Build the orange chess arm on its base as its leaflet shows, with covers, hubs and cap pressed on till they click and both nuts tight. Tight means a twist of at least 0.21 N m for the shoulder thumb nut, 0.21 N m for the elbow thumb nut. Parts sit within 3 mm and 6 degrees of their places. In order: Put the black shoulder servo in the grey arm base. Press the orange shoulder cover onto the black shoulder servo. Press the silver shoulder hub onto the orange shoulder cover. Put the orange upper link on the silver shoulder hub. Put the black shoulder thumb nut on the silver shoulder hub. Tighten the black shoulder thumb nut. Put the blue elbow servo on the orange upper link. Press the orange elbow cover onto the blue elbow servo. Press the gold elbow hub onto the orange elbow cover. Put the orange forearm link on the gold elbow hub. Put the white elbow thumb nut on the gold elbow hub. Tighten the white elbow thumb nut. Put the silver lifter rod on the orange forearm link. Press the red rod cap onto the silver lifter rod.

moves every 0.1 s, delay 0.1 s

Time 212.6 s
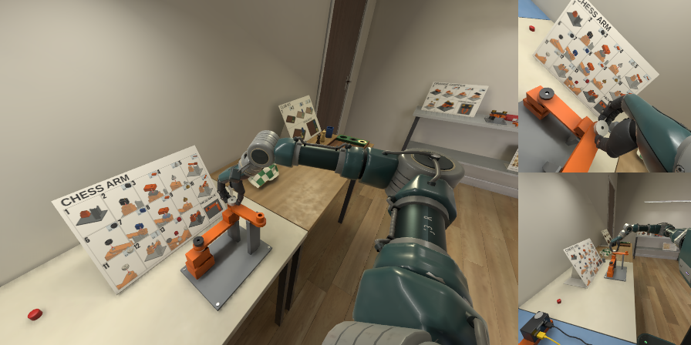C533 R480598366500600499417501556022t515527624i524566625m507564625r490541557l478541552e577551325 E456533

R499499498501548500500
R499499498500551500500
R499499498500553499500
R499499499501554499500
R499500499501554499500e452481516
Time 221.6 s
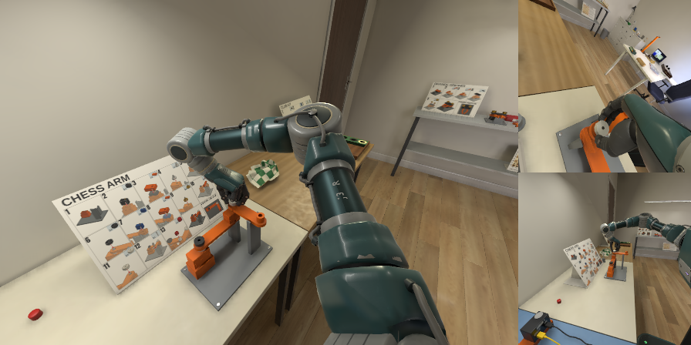C533 R480599366500600499600500496022t514528624i524566625m506565625r490543556l478542551e528533338 E456533

R500499499500493500500t499500500i500499500m500499500
R500499499500475500500t500499500i500501500m500501500
R500499498500456500500t500499500i500502500m500502500e521493497
R501499498500446500500t500498500i500502500m500503500
R501499498500444500500t499498500i500503500m500503500
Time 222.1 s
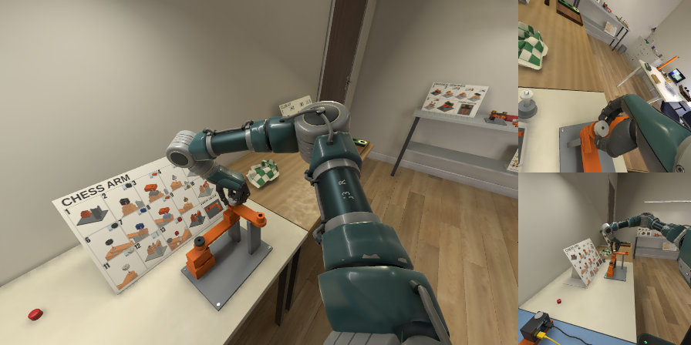C533 R480599366500600499596500530026t515526625i524567625m506566625r490543556l478542551e533532337 E456533

R500499499500444500500t499498500i500502500e543503494
R499500498500444500500t500498500i500501500m500502500r500498502l500499502e550514493
R499500498500444500500r500497504l501498503e554528492
R500500499500445501500t501500500r500498506l501498506
R501499499500445501500l500499503
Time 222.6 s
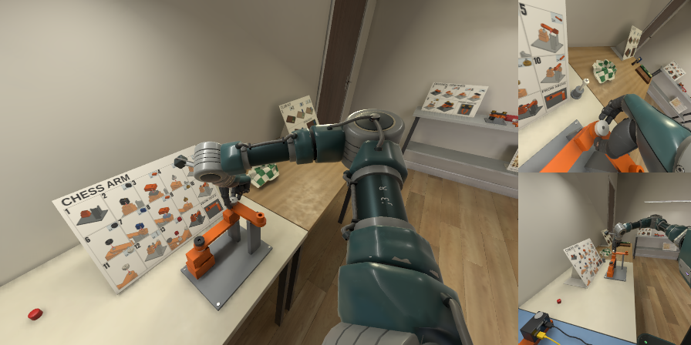C533 R480599366501600499515501599032t514523625i524570625m506570625r490540559l478540553e561540333 E456533

R500499498500445501500l500500502
R500499499500448501500r500500502l500500502
R500499500500452501500r500500502
R500499500500455501500i500501500r500500502
R500499499500456501500r500500502l501500502
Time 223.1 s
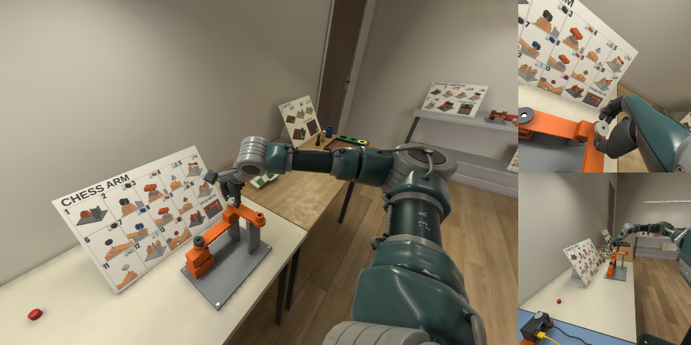C533 R480599366501600499435501576031t515523625i524570625m506570625r490540563l478540557e576549326 E456533

R500499499499457501500r500500502
R500499500499457501500
R500499500500457501500
R500499499500455500500
R500500498500450500500
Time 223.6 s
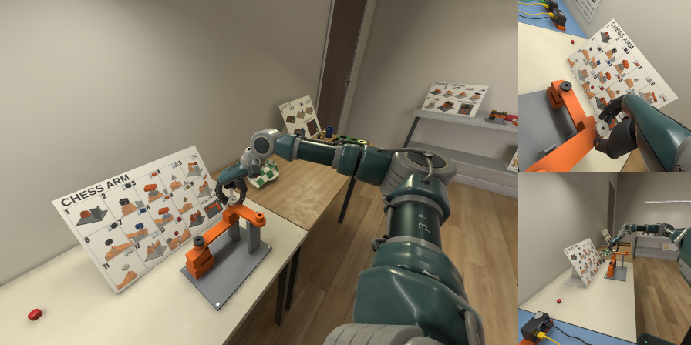C533 R480598366500600500400500507032t515523625i524571625m506570625r490540566l479540559e575551327 E456533

R499500498500446500500
R499499499500444500500
R499499499499443500500
R500499498499443500500
R500500498500444499500e446494512
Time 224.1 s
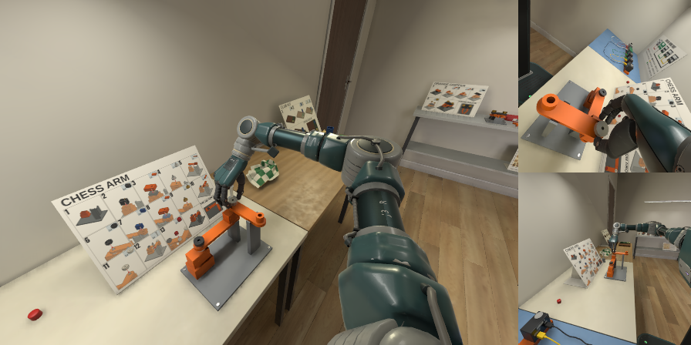C533 R480598366499600499446498416032t515523625i524571625m506570625r490540566l479540559e549548338 E456533

R501500498501444499500
R500499498501445499500e455495505
R501499498501448499500e462485501
R501498499501455498500e468475497
R501497499501473498500
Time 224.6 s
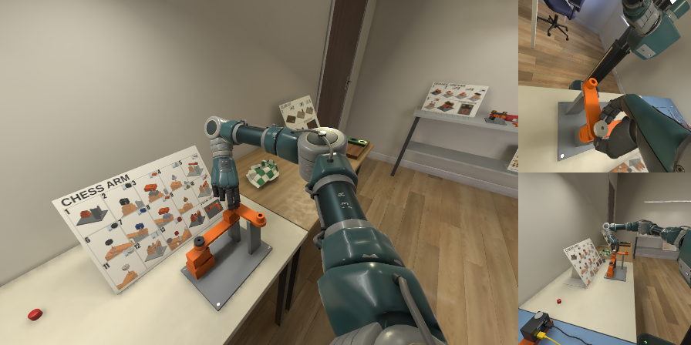C533 R480598366498600499539499408032t515523625i524571625m506570625r490540566l479540559e529541339 E456533

R501499499500490499500
hold
hold
R500499498501502499500t500504500i500497500m501496500
R500499498501504499500t500506500i500496500m501495500
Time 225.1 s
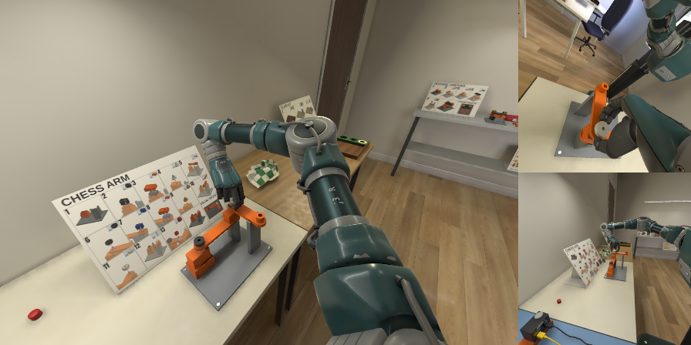C533 R480598366499600498553499415032t515523625i524571625m506570625r490540566l479540559e528540339 E456533

R500500498501505500500t500506500i500496500m500495500
R500500499500505500500t500500499i500496500m500496500
R500500498500509500500t500502499i500498500m500499499e500499500
R500500498500516500500t501508498m500497498r500500499
R500499499501531500500t502514497i499497499m499495498r500500497l500500497
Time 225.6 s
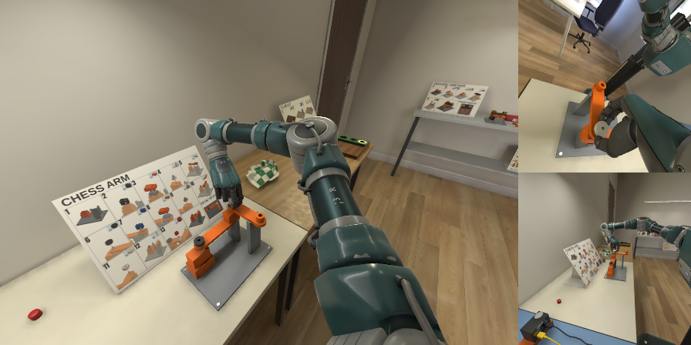C533 R480598366500600499544499410025t515526624i524566625m507566626r490540566l479540559e528540339 E456533

R501499499500546500500t502517496i499495499m499493498e526505500
R501499499500553501500i499494498r500500497
R501499498500554501500t502514496i499493498r500500497l501501498
R500500498500554500500m500492497l501501498
R500499498501554500500r500500497l501501498
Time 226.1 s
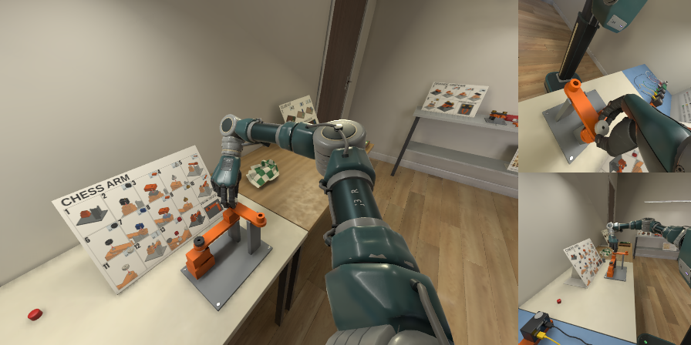C533 R480598366500600499459499409022t514529624i524566625m506566625r490540561l479540556e549543337 E456533

R500499498501554500500l500500498
R500499498501554501500r500501497l500500498
R500499498501553501500
R500499498501551501500r500501498l500501498e535508482
R499499498501547501500
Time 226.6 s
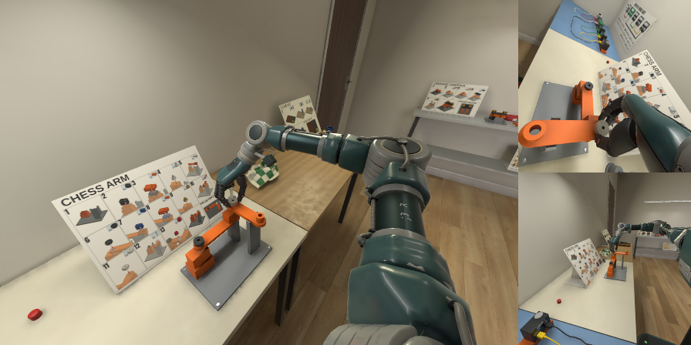C533 R480598366501600499404500473022t515529624i524566625m506566625r490541558l479541553e569547330 E456533

R499499498501543501500
R500499498500542500500r499501499
R500499498500543500500
R499499499501544500500e500504501
R499499499501545500500
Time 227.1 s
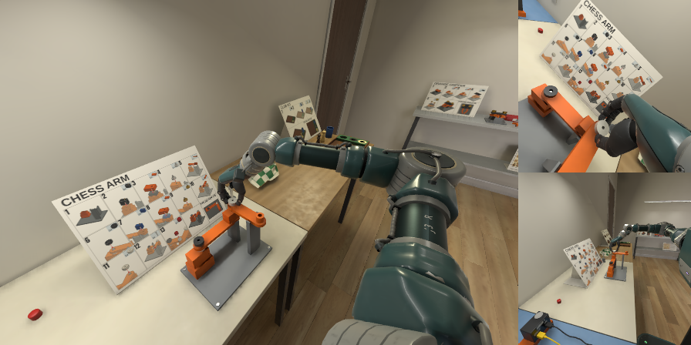C533 R480599366500600499414501551022t515529624i524566625m506566625r490542556l478542551e578550325 E456533

R499500499500547500500
R499499499500550500500
R499499499500553500500
R499499498500554499500
R500500498500555499500
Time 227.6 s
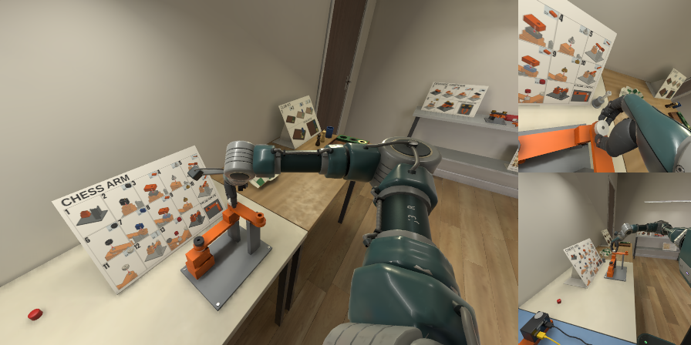C533 R480599367499600499494501600022t515529624i524566625m506566625r490542556l478542551e562544333 E456533

R500500498500555499500e449484515
R500499499500555499500
R500499499499555498500e452491509
R500500498499555499500e455489505
R501500498499555499500e459485501
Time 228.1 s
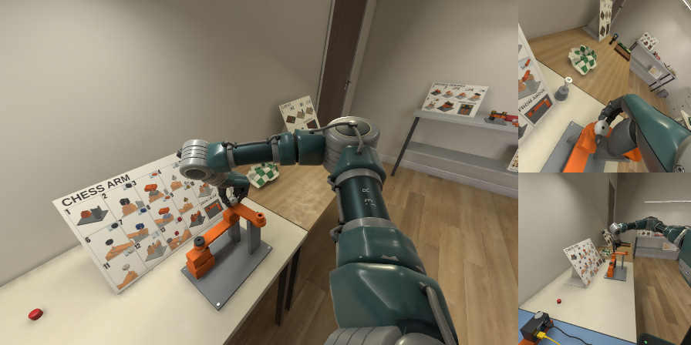C533 R480599367499600500573501568022t515528624i524566625m506565625r490542556l478542551e543539338 E456533

R501499498499555499500e465491500
R500499498499543499500e474494499
R500499498499522499500
hold
hold
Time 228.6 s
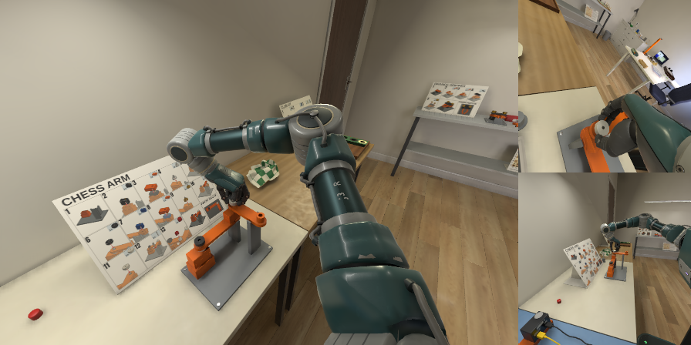C533 R480599366500600499600500497022t515528624i524566625m506565625r490542556l478542551e528534338 E456533

hold
hold
R500499499500498500500t501507498i499496499m500497499
R500499499500493500500t500499500i500499500m500499500
R500499499500476501500i500501500m500501500
R500499499500458501500t500499500i500502500m500502500
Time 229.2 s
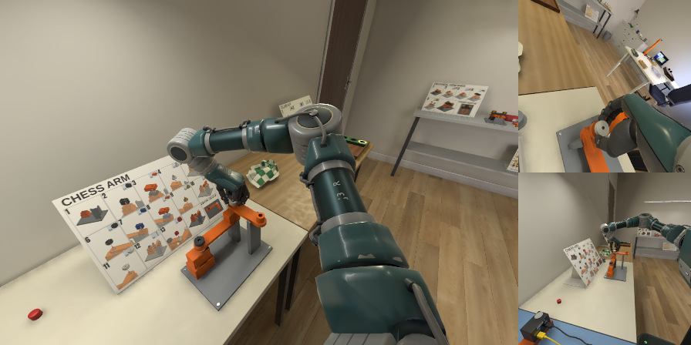C533 R480599366500600499600500501024t515527624i524566625m506565625r490542556l478542551e529534338 E456533

R501499498500448500500t500499500i500503500m500503500e529496497
R500499498501446500500t499498500i500503500m500503500
R500499498501446500500i500501500e541501494
R500500498500446500500e547512493
R500499498500447500500t500499500r500499502l500499502
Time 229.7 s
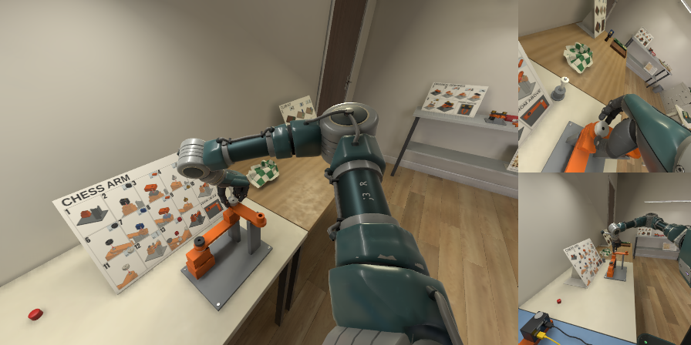C533 R480599367500600499563501578030t515524624i524570625m506569625r490542556l478542551e545533336 E456533

R500500499500447500500r500500503
R500499499500446501500i500501500r500499503l501498505
R500499499500447501500r500499506l500499503
R501499499500450501500l500500503
R500499499500452501500r500500504l500500503
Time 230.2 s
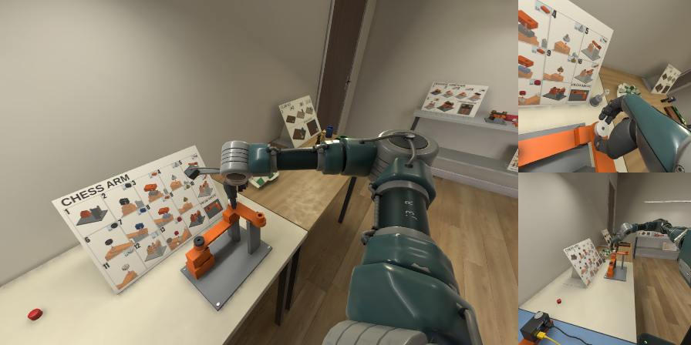C533 R480599366500600499471501596031t515524624i524570625m506570625r490541561l478540556e569544330 E456533

R500500499500454501500l501500502
R500500499500456501500r500500502
R500499500499457501500l501500501
R500499500499457501500
R500499500500457501500
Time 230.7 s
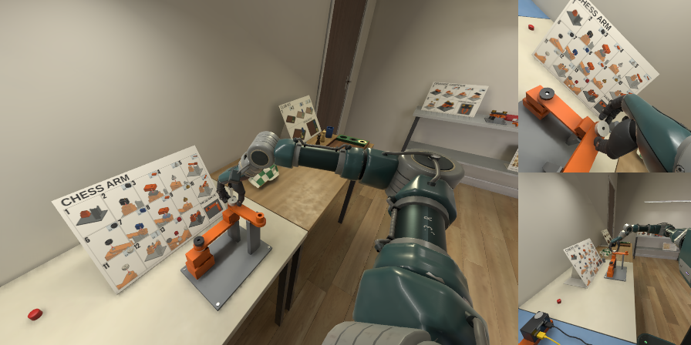C533 R480599366501600499410501543031t515524624i524570625m506570625r490540566l479540558e577551326 E456533

R500500499500454500500
R500500498500450500500
R499499498500447500500
R499499499500446500500
R499499498499446500500
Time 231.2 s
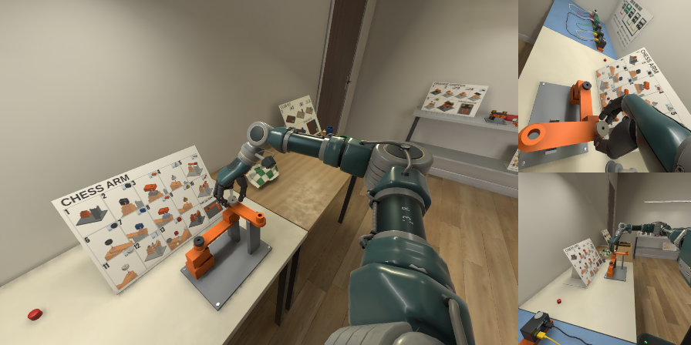C533 R480598366500600500413500450031t515524624i524570625m506570625r490540566l479540559e561548334 E456533

R500499498499446500500
R500500498500446500500e448494513
R500500498501446499500
R501499498501446499500e452493507
R501499499500446498500
